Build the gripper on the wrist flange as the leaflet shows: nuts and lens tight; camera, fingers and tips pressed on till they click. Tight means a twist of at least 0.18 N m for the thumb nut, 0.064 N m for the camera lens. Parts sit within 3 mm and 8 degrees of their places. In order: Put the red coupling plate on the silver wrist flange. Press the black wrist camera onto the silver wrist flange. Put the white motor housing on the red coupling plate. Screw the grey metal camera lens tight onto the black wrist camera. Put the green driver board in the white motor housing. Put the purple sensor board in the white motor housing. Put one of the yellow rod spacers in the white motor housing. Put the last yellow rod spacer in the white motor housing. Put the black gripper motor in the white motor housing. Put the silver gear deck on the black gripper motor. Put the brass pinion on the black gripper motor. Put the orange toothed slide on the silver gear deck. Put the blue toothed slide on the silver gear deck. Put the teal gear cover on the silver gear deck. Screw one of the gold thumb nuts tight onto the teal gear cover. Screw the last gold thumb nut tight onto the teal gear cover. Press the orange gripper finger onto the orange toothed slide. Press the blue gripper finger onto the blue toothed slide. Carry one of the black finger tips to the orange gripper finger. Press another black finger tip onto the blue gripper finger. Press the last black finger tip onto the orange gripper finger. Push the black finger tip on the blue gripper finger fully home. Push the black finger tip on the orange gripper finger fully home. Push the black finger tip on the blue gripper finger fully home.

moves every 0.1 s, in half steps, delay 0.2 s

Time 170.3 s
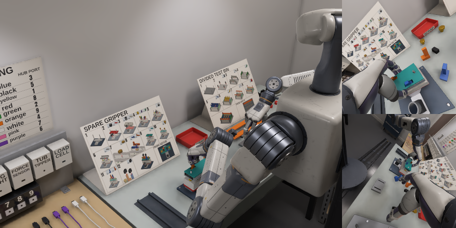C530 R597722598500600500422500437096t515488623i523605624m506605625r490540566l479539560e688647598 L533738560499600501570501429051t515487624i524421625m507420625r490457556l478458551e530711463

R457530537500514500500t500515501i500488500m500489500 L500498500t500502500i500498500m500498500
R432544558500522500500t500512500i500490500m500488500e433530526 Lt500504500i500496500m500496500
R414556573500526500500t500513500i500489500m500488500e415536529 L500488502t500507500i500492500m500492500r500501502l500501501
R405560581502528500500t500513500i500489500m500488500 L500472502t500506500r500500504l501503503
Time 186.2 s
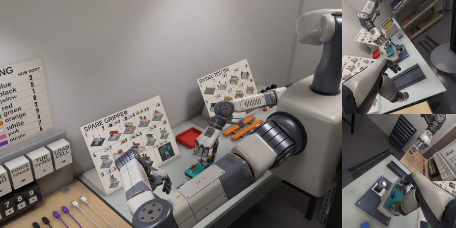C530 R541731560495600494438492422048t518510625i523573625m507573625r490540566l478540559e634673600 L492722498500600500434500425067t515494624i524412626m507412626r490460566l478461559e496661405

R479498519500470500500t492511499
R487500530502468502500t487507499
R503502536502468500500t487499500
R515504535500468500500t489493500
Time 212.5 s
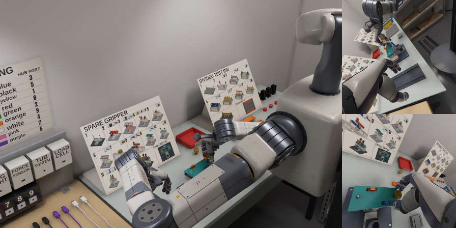C530 R542732568500600500470500595035t515522624i523572625m507572625r490540566l479539559e625702573 L492722497500600500434500425067t515494624i524412626m507412626r490460566l478461559e496661405

R504500500498406502500e566450566
R502498498498446502500
hold
R498498498500496500500 L498500498
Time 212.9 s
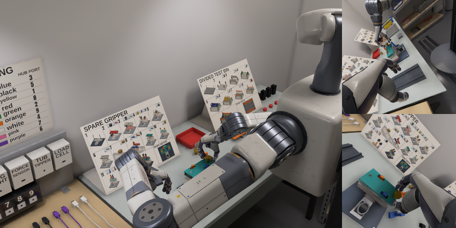C530 R542732568500600500419500558035t515522624i523572625m507572625r490540566l479539559e638694586 L492722498500600500434500425067t515494624i524412626m507412626r490460566l478461559e496661405

hold
hold
Rt500505500i500496500m500495500
hold
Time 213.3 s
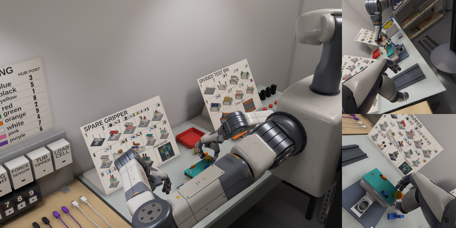C530 R542732568500600500416500555035t515522624i523572625m507572625r490540566l479539559e640692588 L492722497500600500434500425067t515494624i524412626m507412626r490460566l478461559e496661405

Ri500496500m500495500
Rt500504500i500496500m500495500
Rt500504500i500496500m500495500
Rt500504500i500496500m500495500
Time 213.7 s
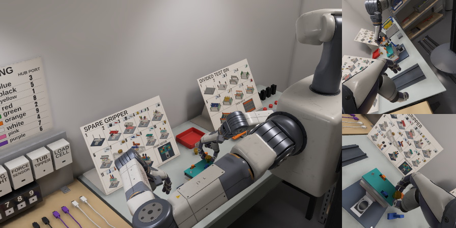C530 R542732568500600500416500555026t515527624i523568625m506566625r490540566l479539559e640692588 L492722497500600500434500425067t515494624i524412626m507412626r490460566l478461559e496661405

Rt500499500i500496500m499500500
Ri500496500
Rt500502499i501500500m500498499
Rt501516496i499494498m500492497r500500498l500500499
Rt503526491i498489496m500487495r500500497l500500497
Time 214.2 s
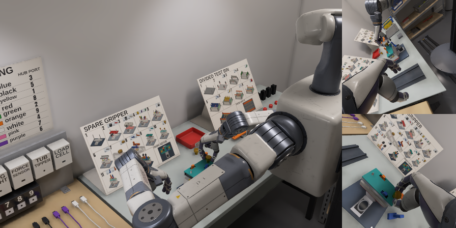C530 R542732568500600500416500555022t515527625i524563626m506565626r490540566l479539559e640692588 L492722497500600500434500425067t515494624i524412626m507412626r490460566l478461559e496661405

Rt503527491i498488496m499487495l501500497
Ri498488496r500500497
Rt503526490m500486494r500500497l501501498
Rt503527490m500486494l500500498
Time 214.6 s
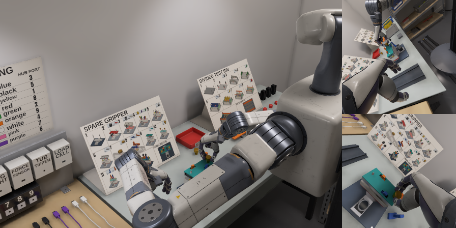C530 R542732568500600500416500555018t515530624i524562625m506563625r490540563l479539557e640692588 L492722497500600500434500425067t515494624i524412626m507412626r490460566l478461559e496661405

Ri498487495r500500497l500500498
R498500500500502500500t503528489m499485493r500500497l500500498
R498500500500512500500l500501498
R500500502500522500500t503529488r500501498l500501498
R500500502500528500500t504530488i498487495r500501498l500501498
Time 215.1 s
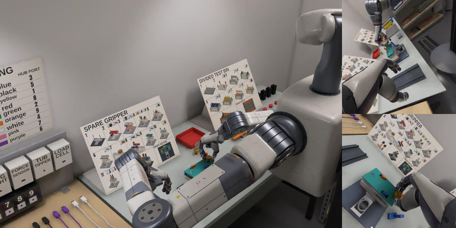C530 R542732568500600500416500555017t515530624i524562625m506563625r490540560l479540554e640692588 L492722497500600500434500425067t515494624i524412626m507412626r490460566l478461559e496661405

R500500502500530500500t505533486i497485495m499483492
R500500502500532500500t506534484i497485494m499482491r499501499l500501499
R500500502500532500500
R500500502500532500500t509534485r499502499
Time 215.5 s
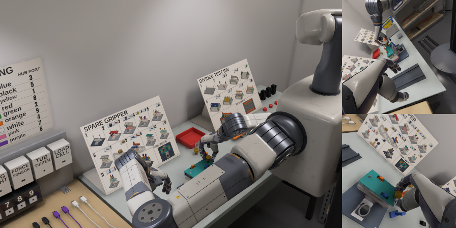C530 R542732568500600500426500567017t512530624i524561625m506563625r491541557l478541551e637695585 L492722497500600500434500425067t515494624i524412626m507412626r490460566l478461559e496661405

R500500502500532500500
R502500504500532500500
R502500504500532500500t513534485m499481491
R502500504500532498500
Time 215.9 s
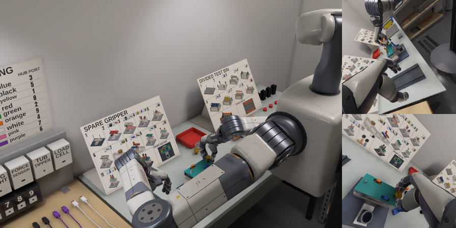C530 R542732568500600500441500581016t509531623i524560624m506563625r490542556l478542551e633698580 L492722497500600500434500425067t515494624i524412626m507412626r490460566l478461559e496661405

R502500502500532498500t515534485i497487495
R502500502500532500500e475506483
R502500502502532500500t516534484
R502500502502532500500
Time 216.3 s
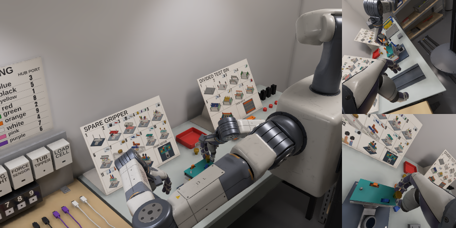C530 R542732568500600500458500591015t508531623i524560624m503562625r490543556l478542551e629701576 L492722497500600500434500425067t515494624i524412626m507412626r490460566l478461559e496661405

R502500502500530498500t517534484i496485494
R502500502500520498500
R498500500500510500500
R498500500t517534484i496482492m502487493
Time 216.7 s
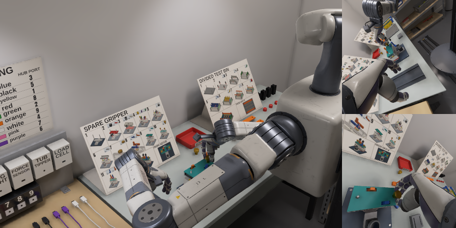C530 R542732568500600500477500597014t508532623i525561625m503561624r490543556l478542551e625702573 L492722497500600500434500425067t515494624i524412626m507412626r490460566l478461559e496661405

hold
hold
Rt509518494i498490497m500493497
Rt499500500i500499500m499500500
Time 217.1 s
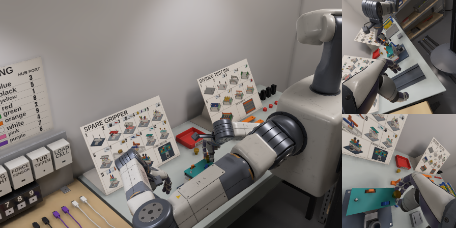C530 R543732568500600501481499598014t510532623i524562625m504559624r490543556l478542551e624703572 L492722497500600500434500425067t515494624i524412626m507412626r490460566l478461559e496661405

Rt499498500i500501500m499503501
Rt499496500i500504500m499505501
Rt502491500i500509500m500511501r500499502l500499501
Rt505491500i499509500m501512500r501497503l500500503
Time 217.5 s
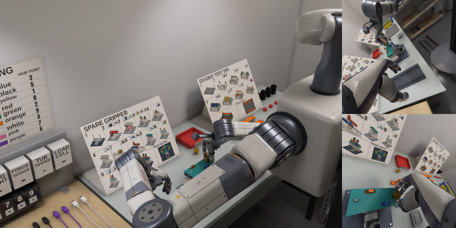C530 R543732568500600501482499598018t508529623i525564625m504561624r490543556l478542551e624703572 L492722497500600500434500425067t515494624i524412626m507412626r490460566l478461559e496661405

Rt506494501i499505500m502507500r500498506l500499504
Rt504499501m502502500r500499504l501497504
Ri500499500r500500503l501498505
Rt501502500r500500502
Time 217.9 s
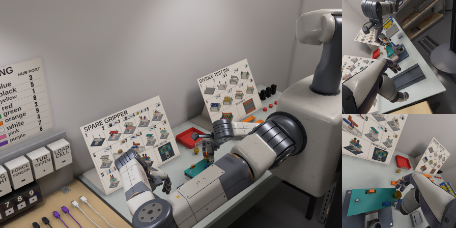C530 R542732568500600500482500598037t513520624i524572625m505572625r490540560l478541554e624703572 L492722497500600500434500425067t515494624i524412626m507412626r490460566l478461559e496661405

Rt501501500m501500500r500500502
Rr500500502l500500502
Rr500500502
Rt500497500i500503500m500503500r500500502
hold
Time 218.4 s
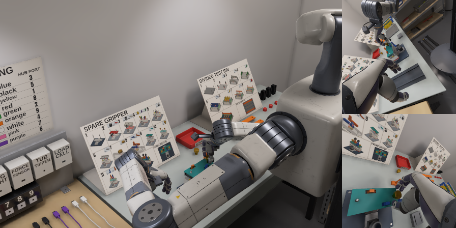C530 R542732568500600500481500598034t515522624i524571625m506571625r490540564l478539559e624703572 L492722497500600500434500425067t515494624i524412626m507412626r490460566l478461559e496661405

R500498500
hold
R500494500
R500480500
R498466502500498500500
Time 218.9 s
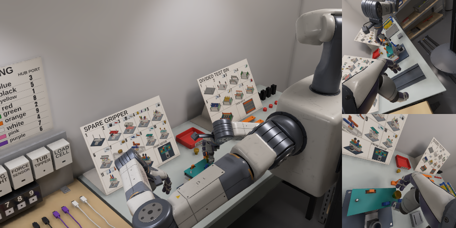C530 R542732568500600500481500598040t514519624i524574625m506574625r490540566l478539560e624703572 L492722497500600500434500425067t515494624i524412626m507412626r490460566l478461559e496661405

R496458512500490500500
R495462528500480500500
R490484560500460498500
R485510586498440500500e562460570
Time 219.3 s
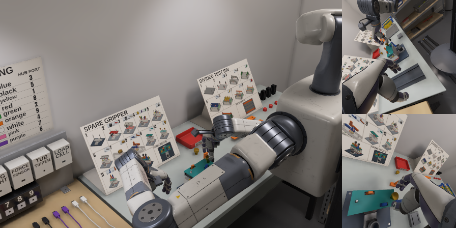C530 R542727569499600500479500598040t514519624i524574625m506574625r490540566l478539560e623701573 L492722497500600500434500425067t515494624i524412626m507412626r490460566l478461559e496661405

R483540607498424500500e582452575
R480560613498416500500e582450569
R480572615500414500500
R480574615500414502500
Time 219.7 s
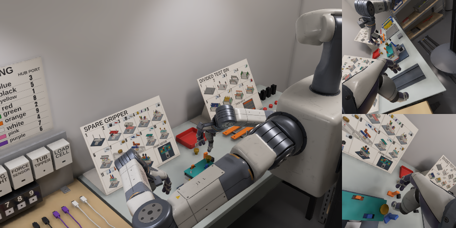C530 R539727583501600500447500585040t515519624i524574625m506574625r490540566l478539560e632695584 L492722497500600500434500425067t515494624i524412626m507412626r490460566l478461559e496661405

R480572611498418504500
R483570603498424504500e489450536
R485556588500440504500e471458525
R490540566502460504500e470472513
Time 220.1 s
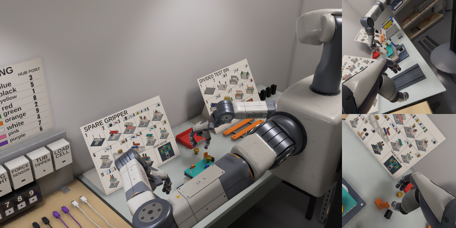C530 R536741604502600500410502544040t515519624i524574625m506574625r490540566l478539560e640686593 L492722497500600500434500425067t515494624i524412626m507412626r490460566l478461559e496661405

R495524536500478502500
R498514514500490502500
hold
R500502500
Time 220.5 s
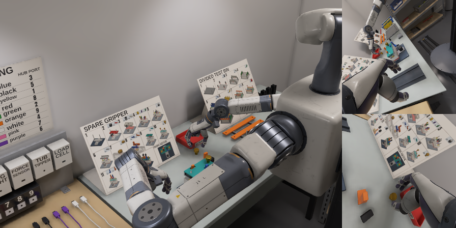C530 R534750617501600500401501515040t515519624i524574625m506574625r490540566l478539560e635680597 L492722498500600500434500425067t515494624i524412626m507412626r490460566l478461559e496661405

hold
hold
hold
R500510500
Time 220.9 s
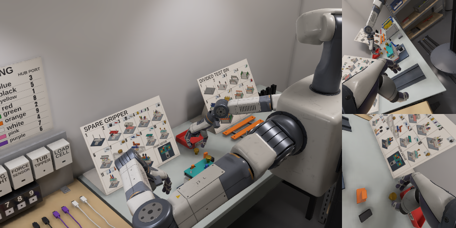C530 R534750617500600500401500514040t515519624i524574625m506574625r490540566l478539560e634680596 L492722497500600500434500425067t515494624i524412626m507412626r490460566l478461559e496661405

R500522500
R500530500
R500530500
R500522500
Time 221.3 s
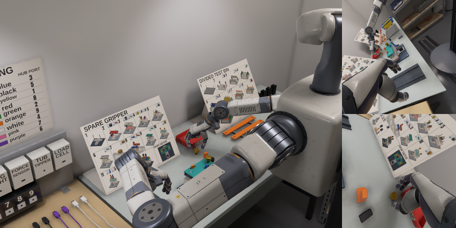C530 R534753617500600500401500514040t515519624i524574625m506574625r490540566l478539560e634681596 L492722497500600500434500425067t515494624i524412626m507412626r490460566l478461559e496661405

R498514498
hold
R500502500
hold
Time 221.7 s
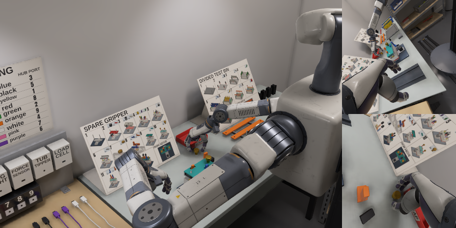C530 R534757617500600500401500514040t515519624i524574625m506574625r490540566l478539560e633682594 L492722497500600500434500425067t515494624i524412626m507412626r490460566l478461559e496661405

hold
Rt500506500i500496500m500496500
hold
Ri500496500m500496500
Rt500505500i500496500m500496500
Ri500496500m500496500
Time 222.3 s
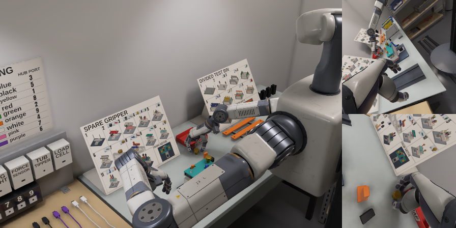C530 R534757617500600500401500514034t515523624i524571625m506572625r490540566l478539560e633683594 L492722497500600500434500425067t515494624i524412626m507412626r490460566l478461559e496661405

Rt500504500i500496500m500496500
Rt500504500i500496500m500496500
Rt500504500i500496500m500496500
Rt500499500i500495500m500496500
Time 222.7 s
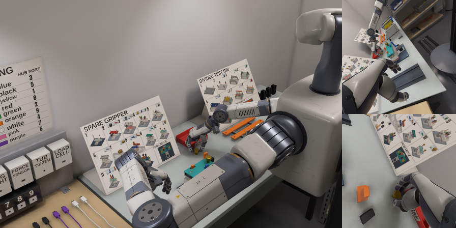C530 R534757617500600500401500514025t515528624i524567625m506567625r490540566l478539560e633683594 L492722497500600500434500425067t515494624i524412626m507412626r490460566l478461559e496661405

Rt500501499i499500500m500501500
Rt501509498i499498499m500498499r500500499l501500499
Rt502517495i499496498m500496498r500500497l501500497
Rt502520494i499492497m500492497
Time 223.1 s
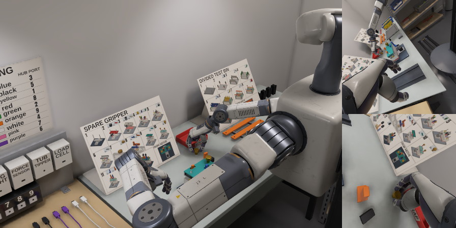C530 R534757617500600500401500514022t515527625i524563626m506564625r490540566l478539560e633682594 L492722497500600500434500425067t515494624i524412626m507412626r490460566l478461559e496661405

Rt502517494i499491497r500500497
R500492500t501516495i499490497m500491496r500500497l501500497
R500478500
R498462492500492500500r500500497
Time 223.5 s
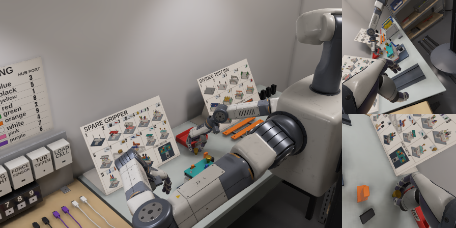C530 R534757617500600500401500514018t515532624i524565625m506564625r490540563l479539557e633683594 L492722497500600500434500425067t515494624i524412626m507412626r490460566l478461559e496661405

R497450478500480500500m499492497r500501497l500500498
R493446454500458500500
R490448432500438500500
R487452416500422500500r500501498l500501498
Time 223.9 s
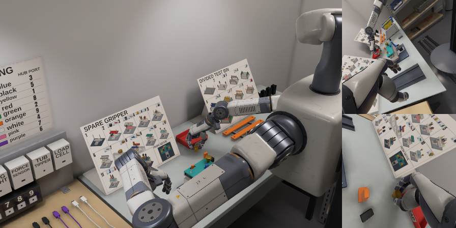C530 R533751615500600500400500509018t515531624i524564625m507564624r490540559l479539554e634680596 L492722497500600500434500425067t515494624i524412626m507412626r490460566l478461559e496661405

R485456409498418500500
R487458406498414500500
R487456406498414498500r499501499l500501499
R487456406498414498500e436482492
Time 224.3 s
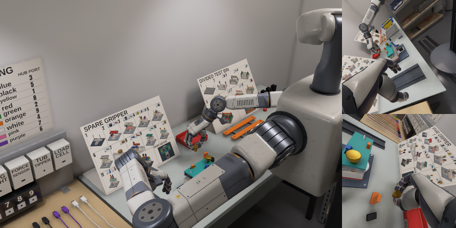C530 R531742601500600501407500464018t515531624i524564625m506564625r490541557l479540552e631678597 L492722497500600500434500425067t515494624i524412626m507412626r490460566l478461559e496661405

R485456405498414500500e426480488
R487458404498412500500e423478481
R487458404500412500500
R487462406500414498500
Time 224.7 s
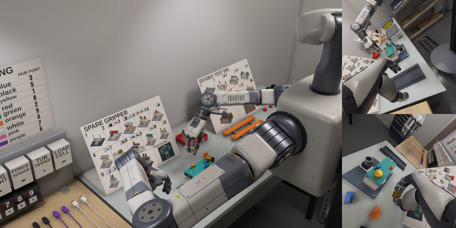C530 R529733584500600500440500420018t515531624i524564625m506564625r490542556l478541551e621675596 L492722497500600500434500425067t515494624i524412626m507412626r490460566l478461559e496661405

R487468406500414498500
R487480408500416498500
R487492416500422498500
R490504430500436498500
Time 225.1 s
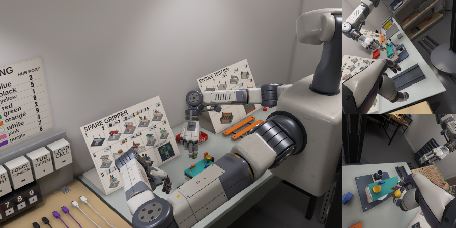C530 R526726566500600500493500400018t515531624i524564625m506564625r490542556l478541551e605671590 L492722497500600500434500425067t515494624i524412626m507412626r490460566l478461559e496661405

R494510450500454500500
R497514470500474500500
R498512488500488500500
hold
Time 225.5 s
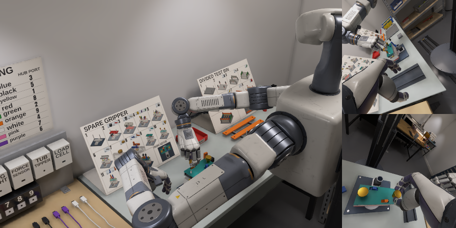C530 R524726552500600500536500407018t515531624i524564625m506564625r490542556l478541551e591670580 L492722497500600500434500425067t515494624i524412626m507412626r490460566l478461559e496661405

hold
hold
hold
hold
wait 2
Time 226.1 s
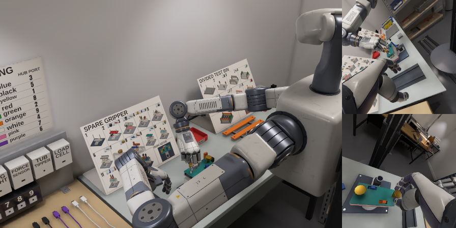C530 R524728550500600500541500409018t515531624i524564625m506564625r490542556l478541551e589670578 L492722497500600500434500425067t515494624i524412626m507412626r490460566l478461559e496661405

hold
R498504500498500498500
R498506502496500496500
R496508502
R498508502498500498500
R498510500
R500510500
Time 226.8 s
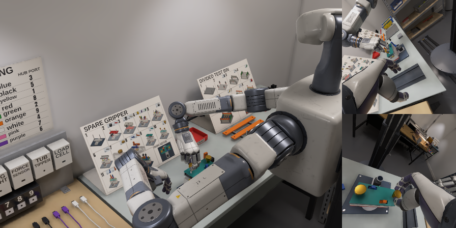C530 R524729551502600498540498409018t515531624i524564625m506564625r490542556l478541551e588670577 L492722497500600500434500425067t515494624i524412626m507412626r490460566l478461559e496661405

hold
hold
hold
R500502500
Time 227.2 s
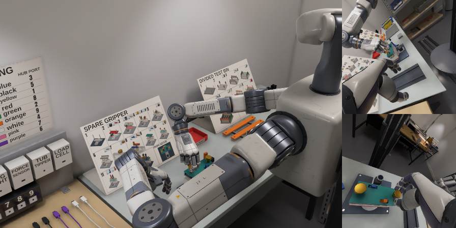C530 R523730551502600498540497409018t515531624i524564625m506564624r490542556l478541551e588671576 L492722497500600500434500425067t515494624i524412626m507412626r490460566l478461559e496661405

R500502500502500502500e502496506
R500504500504500504500e502498508
R502504500504508504500e513500516
R502504500502546502500
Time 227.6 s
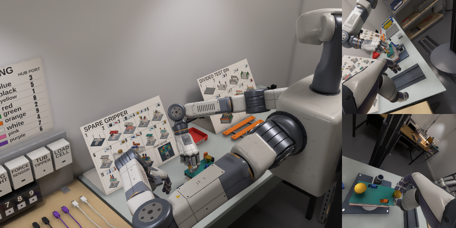C530 R523731551501600499541498409018t515531624i524564625m506564624r490542556l478541551e588670576 L492722497500600500434500425067t515494624i524412626m507412626r490460566l478461559e496661405

R502502502500590500500
R502500502500618500500
R504500502500626502500e614534560
R504500500500622502500
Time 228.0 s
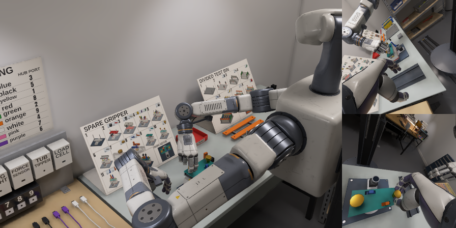C530 R523731551501600500505500400018t514531624i525564625m506564624r490542556l478541551e595673582 L492722497500600500434500425067t515494624i524412626m507412626r490460566l478461559e496661405

R502500500500616502500e593528533
R502502500500610502500
R502500498500606502500
R502502498500604500500
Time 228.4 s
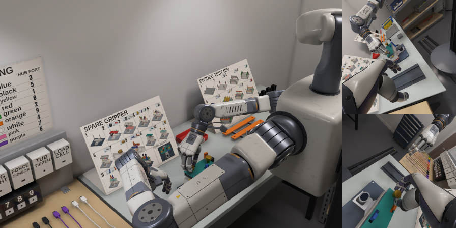C530 R524731551500600500433501426018t513531624i525564625m506564624r490542556l478541551e615679591 L492722497500600500434500425067t515494624i524412626m507412626r490460566l478461559e496661405

R500502498500608500500e525554465
R500502498500614500500
R500500498502620500500t504516495i497491497r500501500l500501500
R500500498502624500500
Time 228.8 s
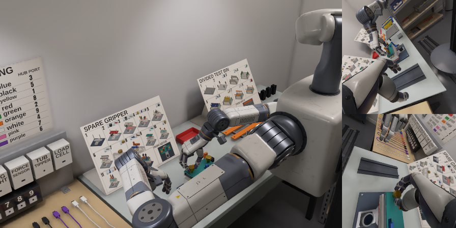C530 R524731550500600499401500486018t513531624i525563625m506564624r490542556l478541551e623686590 L492722498500600500434500425067t515494624i524412626m507412626r490460566l478461559e496661405

R498500498502628498500
R498500498502622498500e435544402
R500496498502584498500
R500492498502540498500
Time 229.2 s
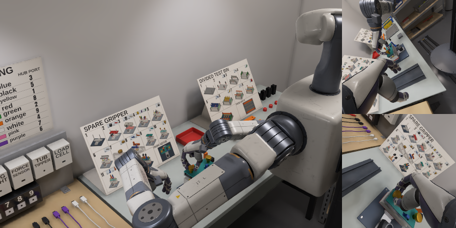C530 R524731550499600499421500561018t514531624i523564625m506564624r490543556l478542551e619699574 L492722497500600500434500425067t515494624i524412626m507412626r490460566l478461559e496661405

hold
hold
hold
hold
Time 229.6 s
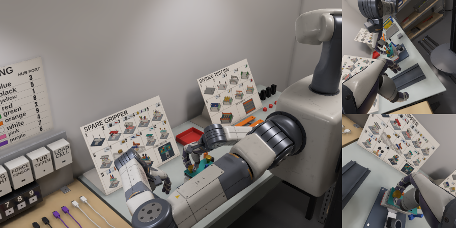C530 R524731550500600499440501580018t514531624i523564625m506564625r490543556l478542551e613702566 L492722498500600500434500425067t515494624i524412626m507412626r490460566l478461559e496661405

hold
R500498500t501508498i499495499m500496499
R500500502502500502500t500501500i500501500m500499500
R494500510508500506500t500498500i500502500m500502500
R485500518514498508500t500497500i500505500m500505500
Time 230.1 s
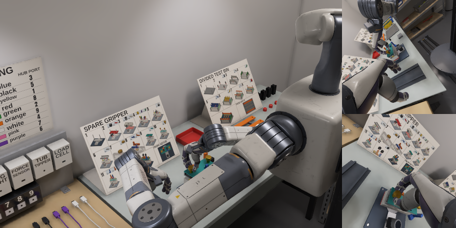C530 R524731550500600500440500580018t515531624i523564625m506564625r490543556l478542551e612702566 L492722498500600500434500425067t515494624i524412626m507412626r490460566l478461559e496661405

R476500513512488508500t501492499i500508500m500509500r500499502l500499501
R470502505506476504500t501495499r500497503l501498505
R468504503500470502500t502500499r500498506l500499503
R470504509500468500500t502504499m501501500r500499504l501498505
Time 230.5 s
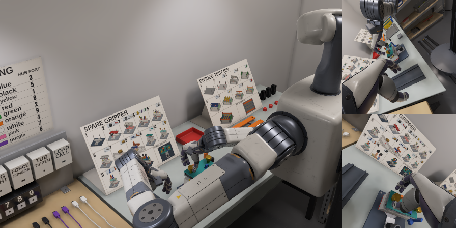C530 R522730552496600506438493578035t513519625i523569625m506569625r490542556l478542551e613701567 L492722497500600500434500425067t515494624i524412626m507412626r490460566l478461559e496661405

R475502517500468500500t501506499l501499504e505480534
R483500523500466500500t499508499r500500502
R495502528500466500500t497508499r500500502
R509504526500466500500t495507500r500500502l500500502
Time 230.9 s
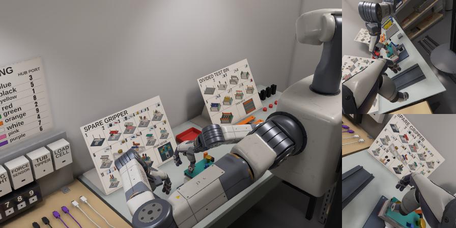C530 R516731552494600505424492564043t518515624i523573625m506573625r490540562l478539557e612699570 L492722497500600500434500425067t515494624i524412626m507412626r490460566l478461559e496661405

R521504521500466500500t491505500r500500502
R530504509500466498500t489500500r500500502
R530506495500466498500t490494501r500500502
R529506483500464498500t493489502
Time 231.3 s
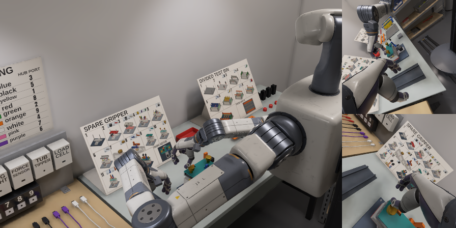C530 R515730556492600504412492546029t521529623i523573625m507573625r490540564l478539559e617695577 L492722497500600500434501425067t515494624i524412626m507412626r490460566l478461559e496661405

R521506473500464500500t497487502
R511504466500466500500t501489502
R497502466498466500500t504493501
R489500468498466500500t506497501e488480514
